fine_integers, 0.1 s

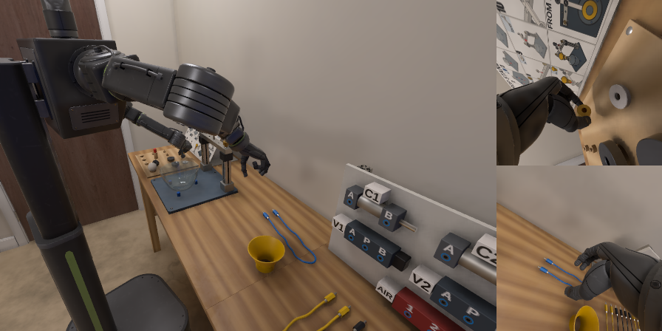R 393 -376 217, 0 0 -100, 88 -48 0, 41, tips 13 12 105, 20 66 105, 5 66 105, -8 33 55, -18 33 50. L 539 303 35, -3 68 -73, -100 -6 -2, 11, tips 13 -22 104, 13 -53 105, 6 -38 53, -9 -36 47, -18 -35 43. Base. Camera -139 -853 590, 65 62 -44, 69 -72 2
39305,-37569,21662,26985,16083,57,4083,1303,1244,10473,2024,6563,10542,547,6610,10506,-822,3343,5513,-1760,3327,4973,53946,30254,3510,-18449,17165,7120,1135,1286,-2152,10436,1271,-5312,10532,585,-3782,5284,-885,-3569,4697,-1835,-3475,4278,0,0,0

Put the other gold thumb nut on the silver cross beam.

39290,-37575,21649,26987,16088,62,4106,1307,1261,10474,2021,6591,10538,544,6633,10502,-825,3343,5445,-1820,3336,4909,53926,29077,5156,-19207,17670,6464,0,1450,-3333,10153,1503,-4129,10224,583,-3784,5278,-856,-3547,4712,-1802,-3473,4278,-6,8,0
